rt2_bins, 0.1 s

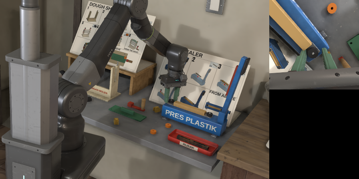R 569 -287 84, 0 1 -100, -68 73 1, 37. Base. Camera -1114 -568 866, 88 24 -40, 30 -95 10

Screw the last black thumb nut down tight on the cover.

0 128 128 128 128 128 128 163 128 128 128
